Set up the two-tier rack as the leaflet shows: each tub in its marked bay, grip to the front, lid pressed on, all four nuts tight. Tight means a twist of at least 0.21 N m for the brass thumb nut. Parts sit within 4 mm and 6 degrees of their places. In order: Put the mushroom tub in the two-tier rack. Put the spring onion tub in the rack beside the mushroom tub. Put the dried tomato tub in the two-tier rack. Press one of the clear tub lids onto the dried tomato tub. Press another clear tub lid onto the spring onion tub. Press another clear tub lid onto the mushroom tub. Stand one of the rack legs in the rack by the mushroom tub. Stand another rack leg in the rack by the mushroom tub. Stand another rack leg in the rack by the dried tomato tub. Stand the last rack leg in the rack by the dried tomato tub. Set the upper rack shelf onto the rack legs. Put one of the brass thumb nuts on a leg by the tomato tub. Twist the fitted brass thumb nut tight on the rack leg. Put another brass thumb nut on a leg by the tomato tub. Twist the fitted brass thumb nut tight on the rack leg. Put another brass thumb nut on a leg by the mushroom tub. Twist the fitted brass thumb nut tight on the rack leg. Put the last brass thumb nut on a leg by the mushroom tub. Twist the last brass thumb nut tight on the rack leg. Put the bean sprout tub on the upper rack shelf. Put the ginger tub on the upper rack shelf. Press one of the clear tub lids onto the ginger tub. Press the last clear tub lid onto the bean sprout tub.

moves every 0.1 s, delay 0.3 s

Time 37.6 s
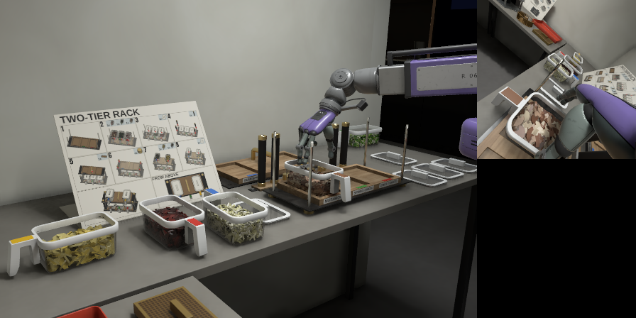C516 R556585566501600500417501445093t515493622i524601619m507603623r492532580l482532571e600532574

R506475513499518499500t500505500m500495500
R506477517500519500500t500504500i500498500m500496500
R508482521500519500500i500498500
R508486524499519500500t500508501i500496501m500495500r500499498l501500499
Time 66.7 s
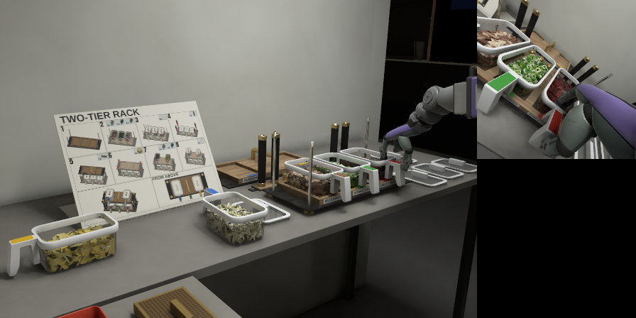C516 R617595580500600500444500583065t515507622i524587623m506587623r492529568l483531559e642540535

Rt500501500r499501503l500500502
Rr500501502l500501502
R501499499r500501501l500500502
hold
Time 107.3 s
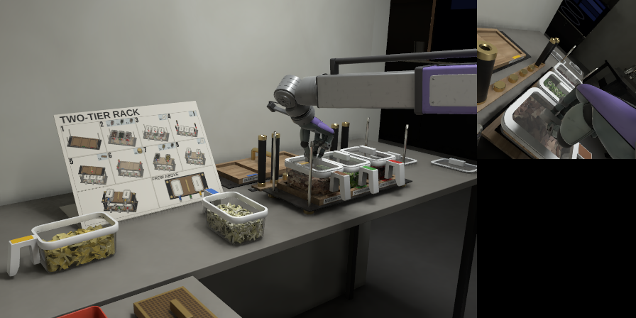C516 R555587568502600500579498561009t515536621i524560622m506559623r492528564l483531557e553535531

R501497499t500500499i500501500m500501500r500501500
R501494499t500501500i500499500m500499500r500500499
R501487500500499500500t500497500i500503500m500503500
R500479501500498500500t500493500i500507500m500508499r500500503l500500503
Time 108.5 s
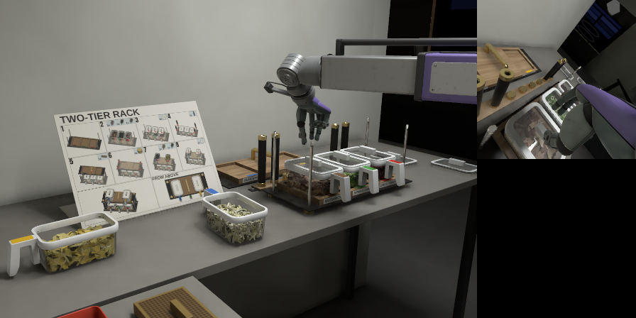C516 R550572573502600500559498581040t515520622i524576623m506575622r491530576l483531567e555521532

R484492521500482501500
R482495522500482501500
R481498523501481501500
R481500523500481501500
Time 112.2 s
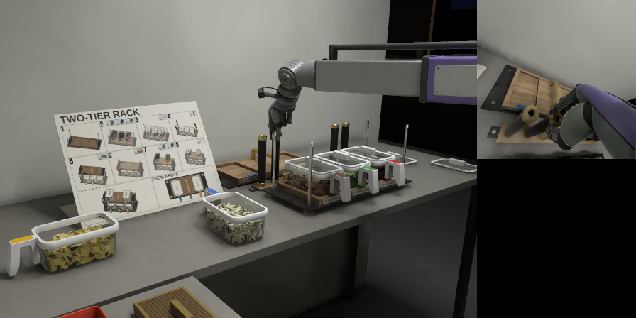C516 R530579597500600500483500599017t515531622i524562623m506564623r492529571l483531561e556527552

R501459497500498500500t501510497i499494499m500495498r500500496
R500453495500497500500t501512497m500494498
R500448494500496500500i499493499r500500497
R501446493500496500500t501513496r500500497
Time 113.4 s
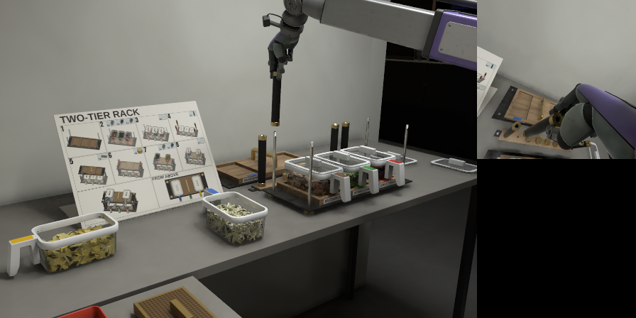C516 R529527586500600500471500596017t514530622i524561623m506563623r492528565l483531557e558482541

R499507481499499500500
hold
R501499498
hold
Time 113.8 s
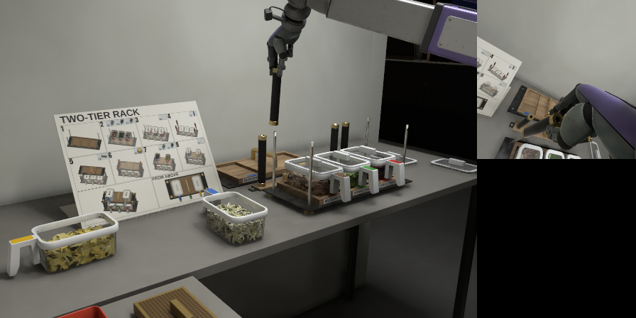C516 R527528572500600501467499594017t514530622i524561623m506563623r492528565l483531557e559485530

hold
R501502500499499499500
R500506501499499497500
R500508501
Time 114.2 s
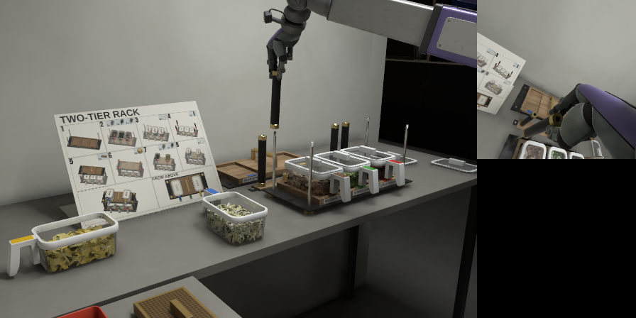C516 R527529571500600500466500594017t514531622i524561623m506563623r492528565l483531557e559485530

R500507500
R501507499
R501506499
R502504499
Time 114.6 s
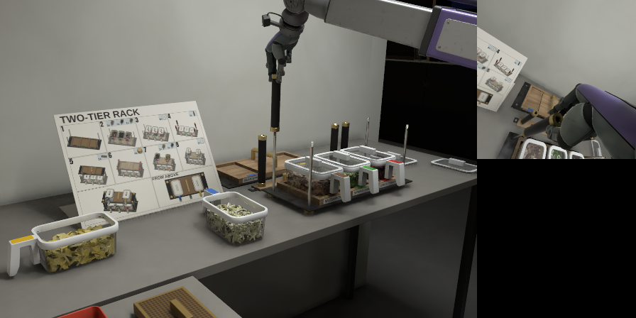C516 R527532571503600499466502594017t514531622i524561623m506563623r492528565l483531557e557487531

hold
hold
hold
R501510499
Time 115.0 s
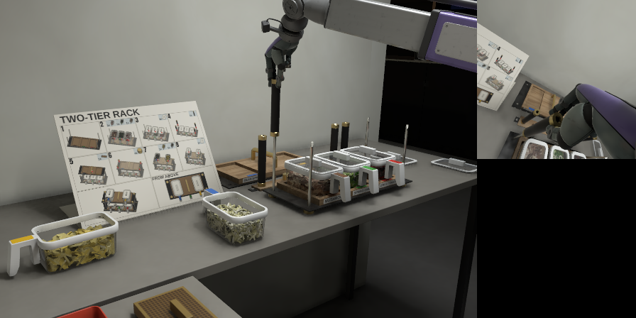C516 R527535571503600499466502594017t514531622i524561623m506563623r492528565l483531557e557489530

R501523499
R501534499
R501538499
R501540500
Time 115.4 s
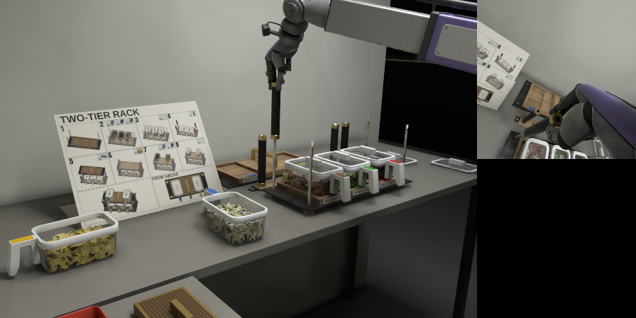C516 R527540571503600499466502594017t514531622i524561623m506563623r492528564l483531557e557493530

R501541500
R502541499
R502539499
R501533499
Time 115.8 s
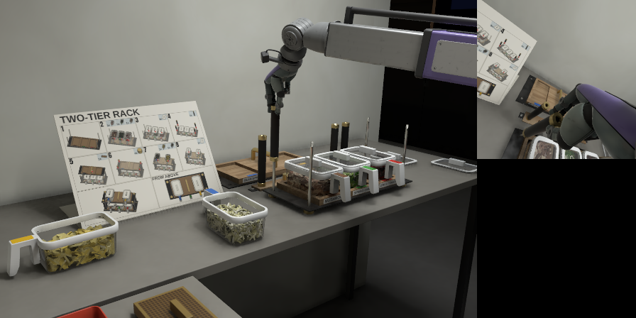C516 R527557571503600499466502594017t514531622i524561623m506563623r492528565l483531557e557508530

R501527499t502510497i499496499m500496498
R501519499t501503499i500499499m500499499r500500499
R502513500t500499500i500501500m500501500r500500501l500500501
R502505500r499500500l500500499
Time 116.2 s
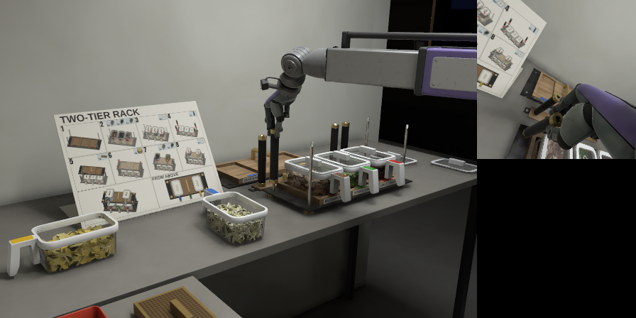C516 R527573571503600499466502594017t514530622i524561623m506563623r492528564l483531557e558521530

Rt500499500i500501500m500501500r500500499l501500500
R501499499i500501500m500501500r500500499l501500500
Rt500497500i500503500m500503500l500500501
Rt500494499i500512500m500507500r500500503l500499504
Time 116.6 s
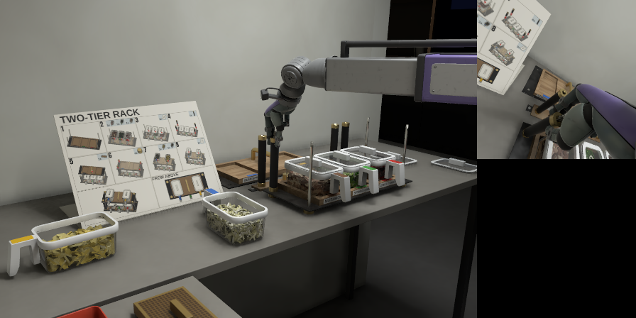C516 R527576571503600499466502594021t515528622i524563623m506565623r492528565l483531556e558524530

Rt500492500i500512500m500509500l499500508
Rt500494500i500508500r499502507l500500506
Rt500497500r499501506l500502509
Rm500501500r499501505
R501493500r500500504l500501506
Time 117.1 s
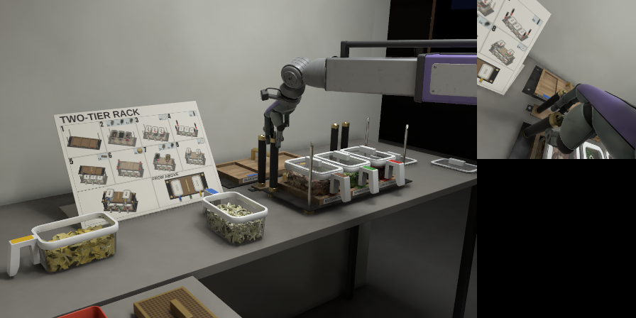C516 R527576571503600499466502594037t515522622i524574623m506573623r492529569l482530562e558525530

R501483500r500501503
R501472499t501499500i500501500m500501500r500501502
R501463499l500501502
R497467508500498500500r500501501l500501502
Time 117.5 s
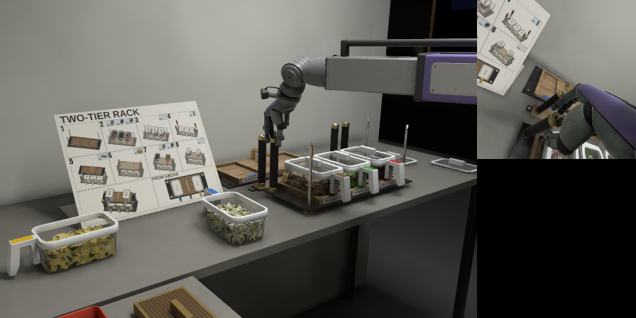C516 R527574571503600499466502594038t514521622i524574623m506574623r492530576l482531568e558522530

R491480523500495501500
R487496535500492502500
R486509539501491502500
R488516533501491502500
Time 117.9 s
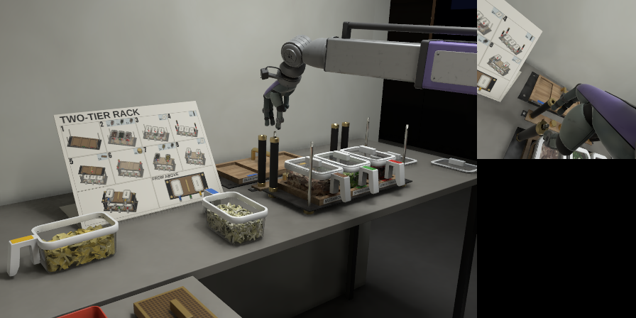C516 R526562573503600499464502593040t515520622i524575623m506575623r492531578l482532570e557513531

R492518522501493502500
R497515511500495501500
R500508504500498501500
hold
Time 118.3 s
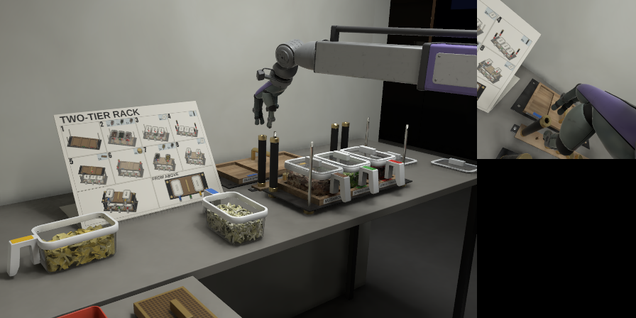C516 R519567589500600500452500588040t515520622i524575623m506575623r492531578l482532570e554517548

hold
hold
R502504499
R502510498
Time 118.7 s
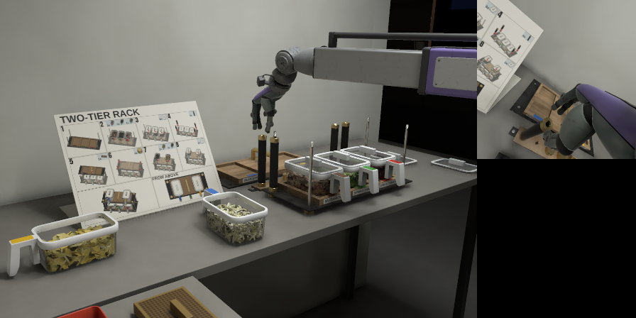C516 R519570590500600500450500587040t515520622i524575623m506575623r492531578l482532570e554519550

R501514499
R501514499t500502500i500494500m500498500
R501512499t500505500i500491500m500495500
R501510499i500491500
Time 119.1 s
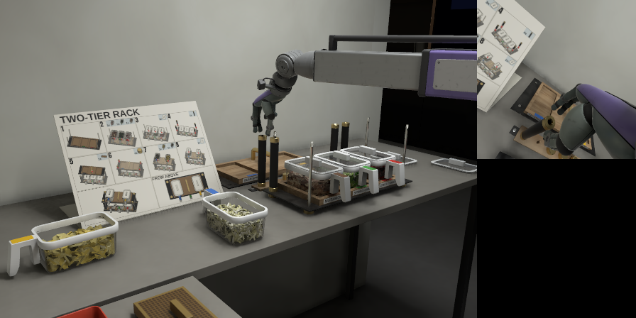C516 R519574590500600500450500587040t515520622i524575623m506575623r492531578l482532570e554523550

R501506499t500504500i499491499m500495500
Rt500504500i499492499m500495500
Ri500493499m500495500
Rt499504500m500495500
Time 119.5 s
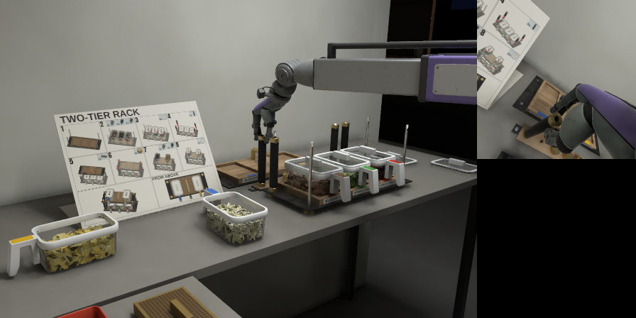C516 R519578590500600500450500587028t515525622i524566623m506570623r492531578l482532570e554527549

Rt499504500i500496499m500495500
Rt500499500i500501500m500495500
Rt500499500m500495500
Rt500502500i500503501m500499500
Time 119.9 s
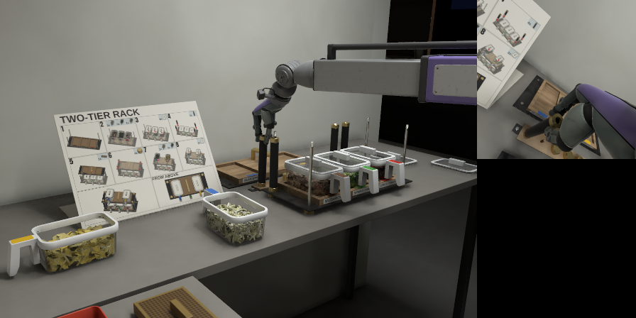C516 R519578590500600500450500587019t515528622i524560622m506564623r492531578l482532570e554527549

Rt501509498i499500500m500499499r500500498l501500499
Rt501514496i499497499m500497498r500499496l501499497
Rt501514496i499495499m500494497l502499496
Rt500511497m500492497r500499496l502499496
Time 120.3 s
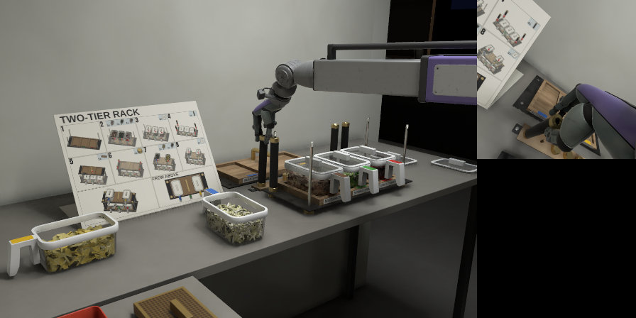C516 R519578590500600500450500587020t515528622i524562623m506563623r492531578l482532570e554527549

Rt500509497r500499496l502500496
Rt500507498i499497499m499494498r500499496l501499496
Rr500499496l501499496
R501492500r500499496l501499496
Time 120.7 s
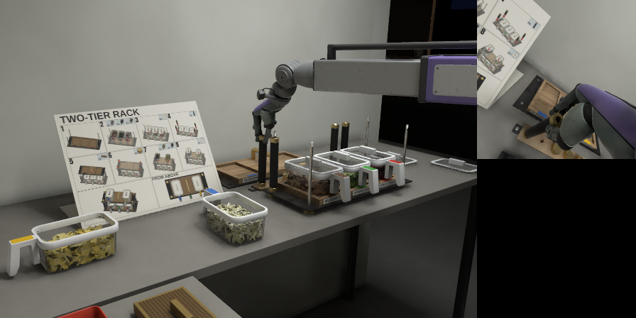C516 R519578590500600500450500587017t515530622i524561623m507563623r492530574l483531565e554527549

R501482500i500498500r500499496
R502471498r500499496
R503463496501501500500r500499496l500501499
R505455493
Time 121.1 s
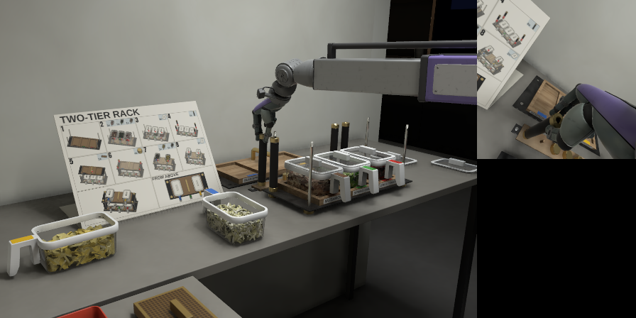C516 R519577590500600500450500587017t515530622i523561622m506563623r492529570l484530561e554526549

R507448490500502500500t500509497i500496499m500493497r500500496l500501499
R508444489500503500500t500511497l500501499
R508443488500503500500i499496499m500492497l500500499
R508443487500503500500r500500497
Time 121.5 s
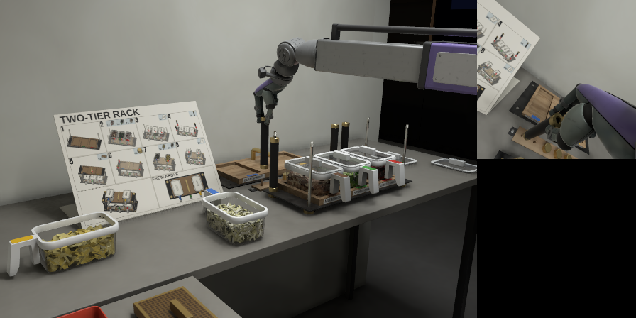C516 R521558587500600500452499588017t515530622i524561623m506563623r492528567l483531558e556510547

R509444485500503500500
R512447480499503500500
R517454472499503500500
R523467464500504500500
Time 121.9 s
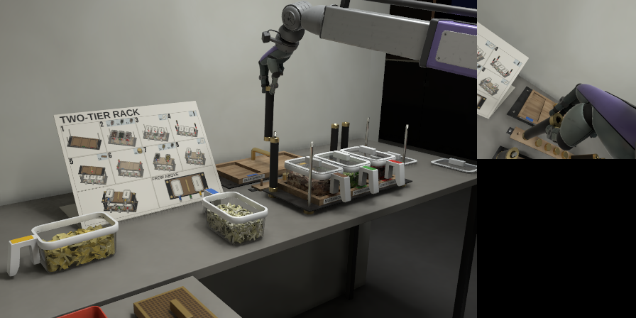C516 R524535582499600501456499590016t515530622i523560622m506563623r492528564l483531557e558490541

R527485457500504500500
R530499452500503499500
R530507450500503499500
R530510452499503500500
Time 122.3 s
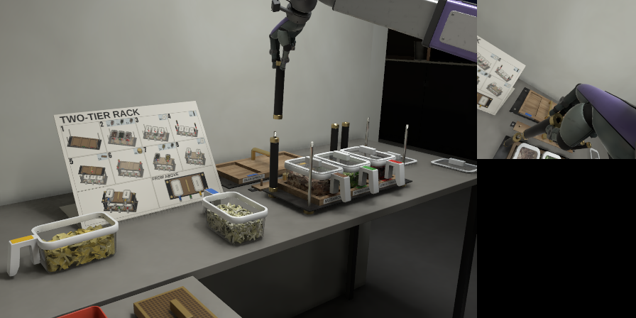C516 R530522571499600501460499592016t515530622i523560622m506563623r492528564l483531557e562479532

R528512454499502500500
R524512461499502499500
R518510470499502499500
R512506482t499511497
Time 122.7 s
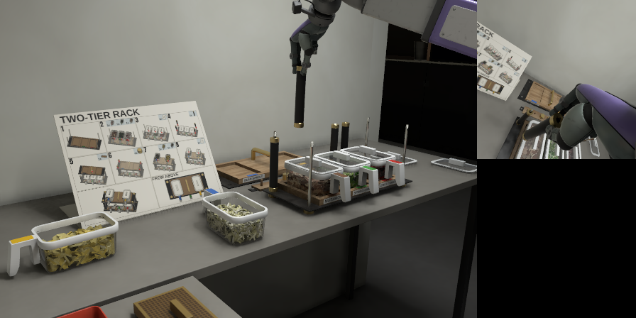C516 R543525548499600501464499593016t515530622i523560622m506563623r492528564l483531557e576483508

hold
hold
hold
hold
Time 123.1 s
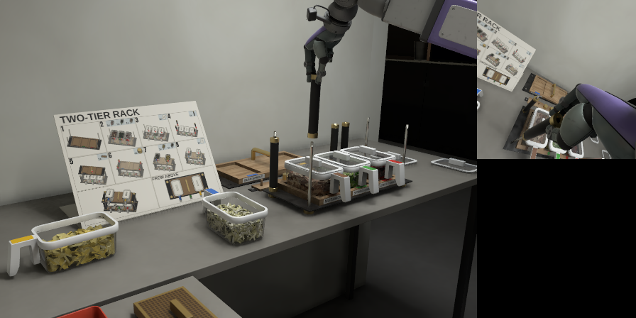C516 R548528540499600500466500594016t514530622i523560622m506563623r492528564l483531557e581486500

hold
hold
hold
R500503500501500499500
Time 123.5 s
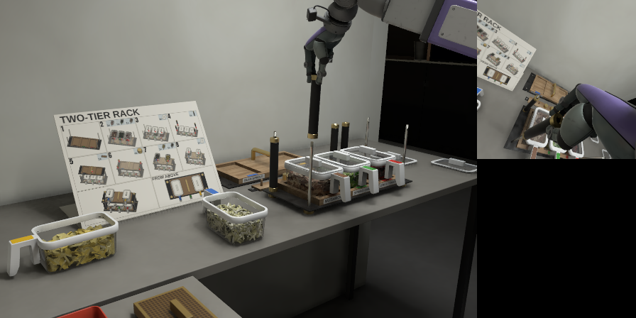C516 R548529540500600500466500594016t514530622i523560622m506563623r492528564l483531557e581486501

R498507500502500499500
R498509500502500499500
R500508500
R502508500
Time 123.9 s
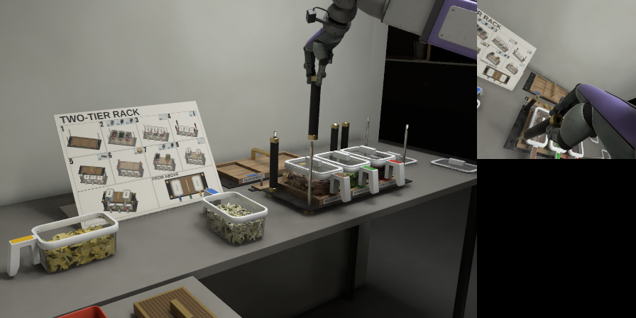C516 R548530540501600501466499594016t514530622i523560622m506563623r492528564l483531557e580488500

R502507500
hold
hold
hold
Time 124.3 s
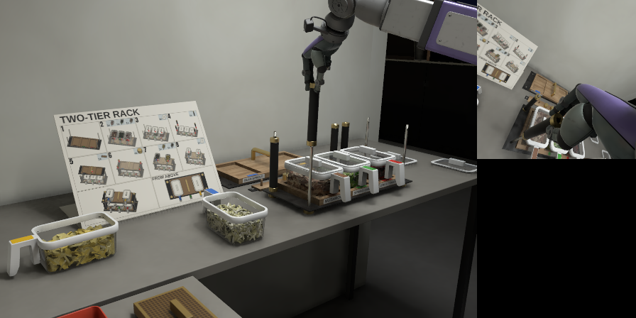C516 R548534540501600502466499594016t514530622i523560622m506563623r492528564l483531557e580491500

hold
R501511500
R501524500
R501535499
R501539499
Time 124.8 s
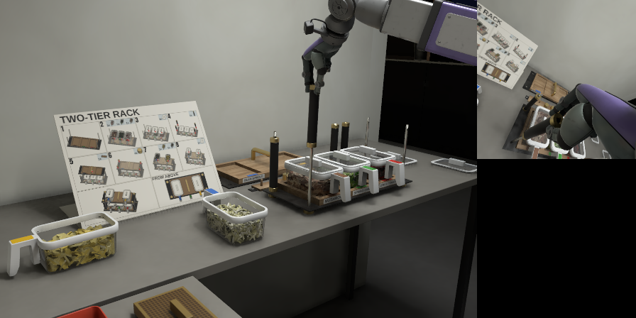C516 R547536540501600502466498594016t514530622i523560622m506563623r492528564l483531557e580493500

R502541500
R502541500
R501540500
R501539499
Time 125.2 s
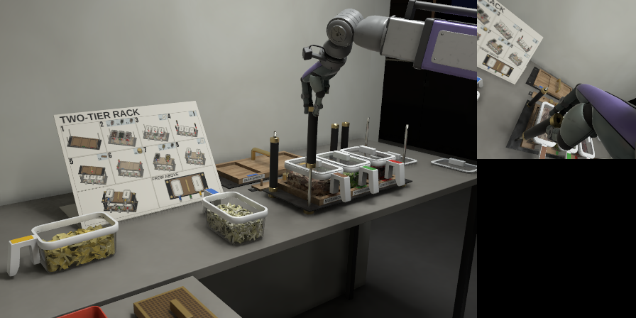C516 R547553540501600502466499594016t514530622i523560622m506563623r492528564l483531557e580506499

R501534499
R501527500t501508497i500498499m500493497
R501519500t500503499i500499500m500498499r500500499
R502513500t500499500i500501500m500501500r500500499
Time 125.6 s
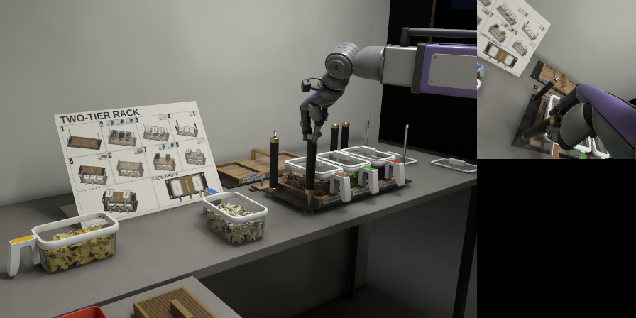C516 R547570540501600502466499594016t514530622i523560622m506563623r492528564l483531557e580520499

Rr499500500
R501501500t500499500i500501500m500501500r499500500
Rt500499500i500501500m500501500r500500499
Rt500497500i500503500m500503500r501500500
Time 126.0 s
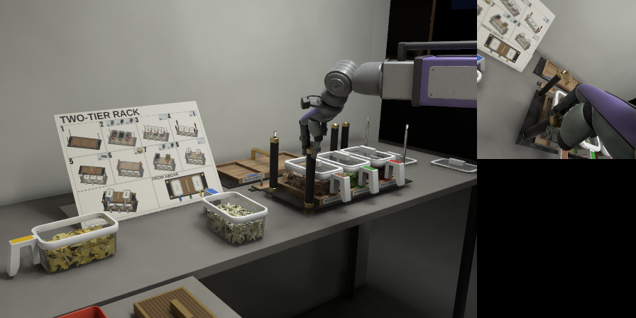C516 R548576540501600502466499594019t514529622i523561623m506564623r492528564l483531557e580525499

Rt500494500i500508500m500507500r500500503l500500503
Rt501493500i500510500m500509500r500499505l500500505
Ri500509500r499502508l499501510
Rr499501506l500501506
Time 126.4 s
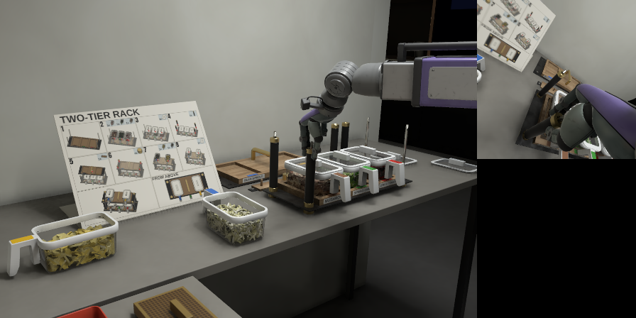C516 R548576540501600502466499594025t514526622i523564623m506567623r493528565l483531557e580525499

hold
R501495500i500501500r499501503l500501502
R501485500r500501503l500501502
R501474499t500499500i500502500r500501503l500501502
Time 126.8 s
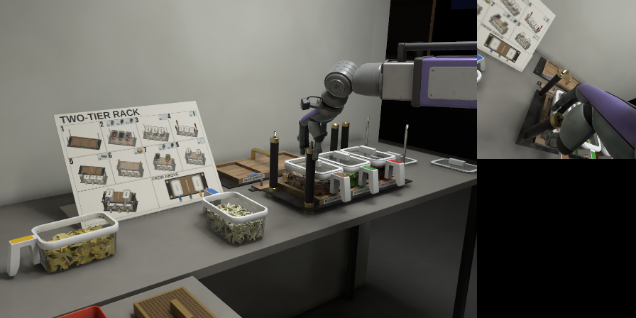C516 R548576540501600502466499594037t515521622i523573623m506574623r492529573l482531565e580525499

R501464499r500501503l500501505
R503464506
R510477523500499500500l500500502
R516492540499498500500l500500501
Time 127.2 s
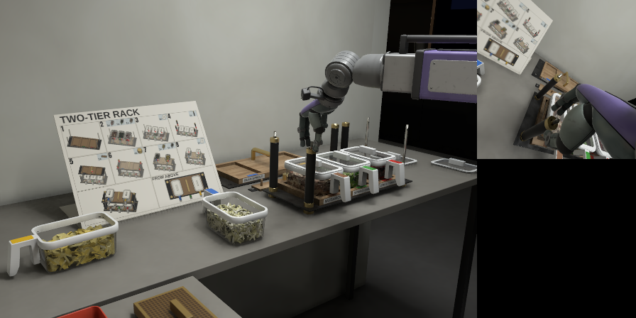C516 R547567540501600502466498594039t515521622i523575623m506574623r492530577l482532568e580517499

R520501550499497500500
R520504553500497501500
R521504553501497501500
R521503554501497500500
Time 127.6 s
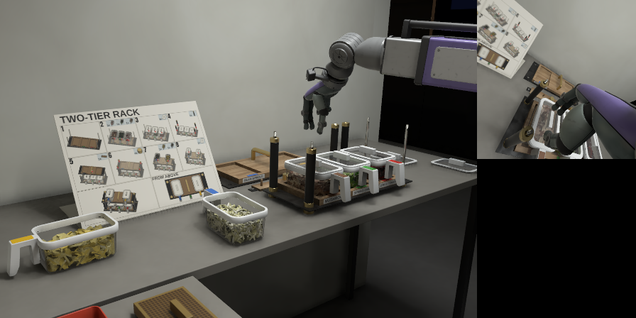C516 R553561554501600501463500593039t515520622i523575623m506574623r491531578l482532570e584513512

R521504553500498500500
R520504553500498501500
R521504553501497501500
R521504553501497500500
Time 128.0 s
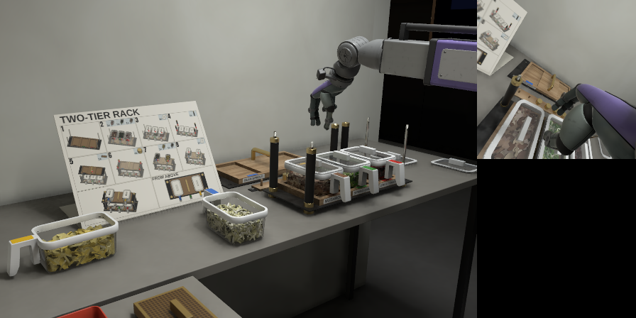C516 R561563577501600501460500591039t515520622i523575623m506574623r491531578l482532570e591514532

R521505553500497500500
R521505552
R521505553501498501500
R521505552501497500500
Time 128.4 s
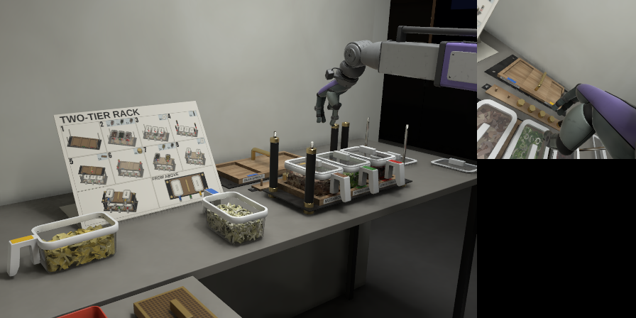C516 R570566599500600500455500590039t515520622i523575623m506574623r491531578l482532570e598516554

R521504551500497500500
R519504548500498501500
R516503541501498501500
R513502531
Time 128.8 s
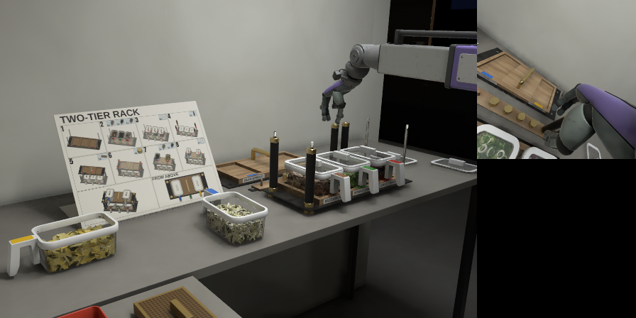C516 R578568621500600500452500588039t515520622i523575623m506574623r491531578l482532570e605518575

R508500516
hold
hold
hold
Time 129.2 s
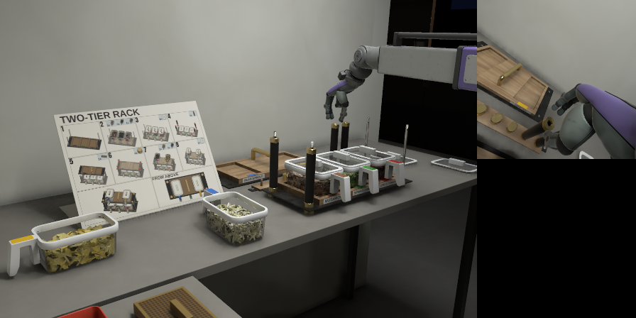C516 R583570635500600500450500587039t515520622i523575623m506574623r491531578l482532570e609520589

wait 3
R501498499
hold
hold
R501507498
R501516498t500502500i500499500m500497499
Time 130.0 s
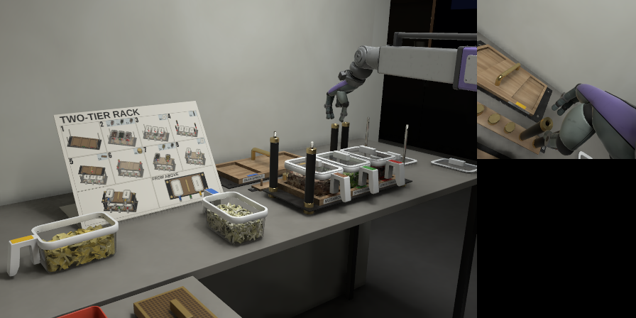C516 R583570635500600501450499587039t515520622i523575623m506574623r491531578l482532570e609519588

R501520499t500505500i500496500m500494499
R501517499500499500500
R501510499t500505500i500496500m500495500
R501503499500500500500t500504500i500496500m500496500
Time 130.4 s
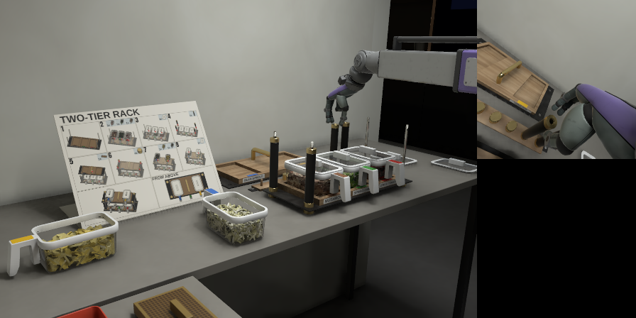C516 R583575634500600500450499587036t515522622i523574623m506572623r491531578l482532570e609524588

Rt500504500i500496500m500496500
Rt500504500i500496500m500496500
Rt500504500i500496500m500496500
Rt500505500i500496500m500496500
